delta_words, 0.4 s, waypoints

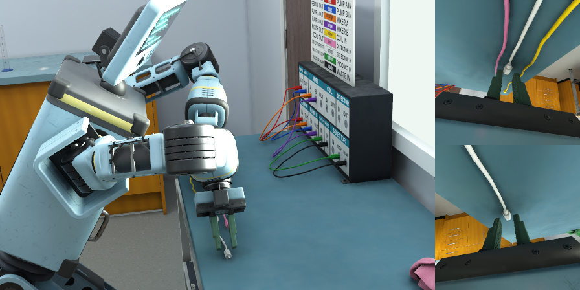R -22 652 1256, 10 76 -64, 99 0 15, 24. L -83 651 1679, -10 76 64, -99 -1 -14, 20. Base. Camera 1540, -2 32 95, 100 6 0

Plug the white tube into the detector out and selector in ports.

R down 11 near 1 tipaway 0 L left 1 down 12 away 1 tipaway 0
